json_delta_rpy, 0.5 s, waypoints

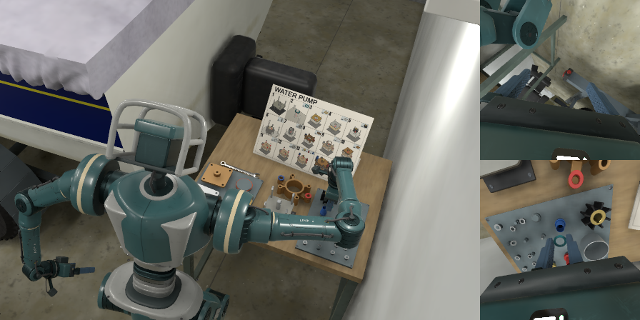R 431 -482 887, 0 0 -100, 99 -10 0, 24. L 82 390 557, 61 -46 -64, 18 87 -46, 110. Base. Camera -761 -391 2283, 67 15 -72, 27 -96 6

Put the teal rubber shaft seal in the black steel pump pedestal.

{"right": {"position": {"x": -43.2, "y": 139.6, "z": 55.6}, "rotation": {"roll": 0.0, "pitch": 0.2, "yaw": -0.1}, "grip": 0.20}, "left": {"position": {"x": 0.0, "y": -0.1, "z": 0.0}}}
